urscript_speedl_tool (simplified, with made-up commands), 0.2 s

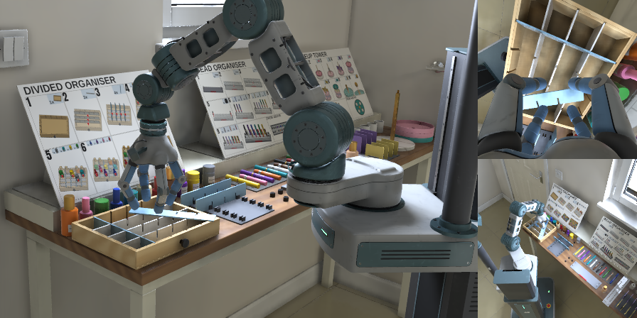R -172 509 1342, 0 100 0, -46 0 89, 62, tips 0 -40 157, 40 0 158, 0 40 158, -40 0 157. Base. Camera 589, 1 29 96, 100 -5 0

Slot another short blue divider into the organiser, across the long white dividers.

speedl(in_tool([-0.034, 0.010, 0.005, 0.00, 0.01, -0.30]), a=5)
rq_move(157)
set_thumb([0.000, 0.000, 0.000])
set_index([0.000, 0.000, 0.000])
set_middle([0.000, 0.000, 0.000])
set_ring([0.000, 0.000, 0.000])
set_base([0.000, 0.000, 0.00])
